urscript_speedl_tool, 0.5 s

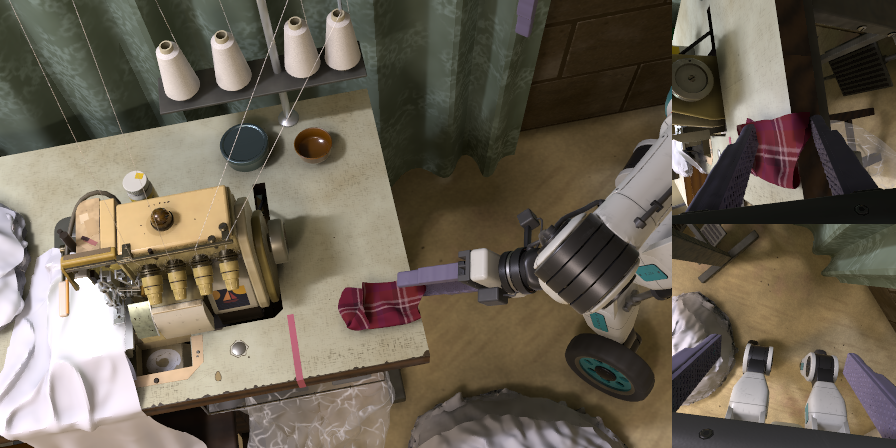R 257 935 892, 0 100 0, 58 0 81, 128. L 35 1158 502, -81 56 17, 58 81 9, 56. Camera 1174, -7 88 47, 100 8 0

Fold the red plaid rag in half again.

speedl(in_tool([0.000, 0.000, 0.000, 0.00, 0.00, 0.00]), a=5) # right
rq_move(0) # right
speedl(in_tool([0.003, -0.032, -0.017, 0.00, 0.00, 0.00]), a=5) # left
rq_move(143) # left
